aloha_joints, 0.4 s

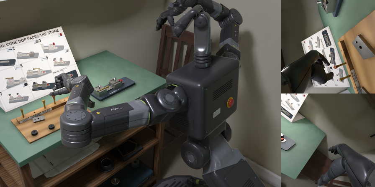R joints 133 59 -79 116 -88 98 -122, 431 -235 253, 0 0 -100, 100 0 0, 96, tips 15 -12 123, 21 106 124, 4 106 125, -13 107 122, -28 104 102. L joints 129 77 -123 123 26 -44 5, 568 374 95, 68 57 -45, -64 77 0, 13, tips 15 -27 124, 15 -67 125, 7 -44 74, -10 -41 66, -21 -39 60. Torso joints 179. Camera -457 898 810, 57 -61 -55, -72 -69 2
[2.246, 1.349, -2.146, 2.143, 0.451, -0.770, 0.088, 0.14, 0.015, -0.027, 0.124, 0.015, -0.067, 0.125, 0.007, -0.044, 0.074, -0.010, -0.041, 0.066, -0.021, -0.039, 0.060, 2.329, 1.023, -1.377, 2.032, -1.531, 1.716, -2.133, 1.00, 0.015, -0.012, 0.123, 0.021, 0.106, 0.124, 0.004, 0.106, 0.125, -0.013, 0.107, 0.122, -0.028, 0.104, 0.102, 0.179]

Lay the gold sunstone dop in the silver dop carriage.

[2.202, 1.341, -2.146, 2.141, 0.388, -0.765, 0.138, 0.13, 0.015, -0.027, 0.124, 0.015, -0.066, 0.125, 0.007, -0.044, 0.074, -0.010, -0.041, 0.066, -0.021, -0.039, 0.060, 2.329, 1.023, -1.377, 2.032, -1.531, 1.716, -2.133, 1.00, 0.015, -0.012, 0.123, 0.021, 0.106, 0.124, 0.004, 0.106, 0.125, -0.013, 0.107, 0.122, -0.028, 0.104, 0.102, 0.179]
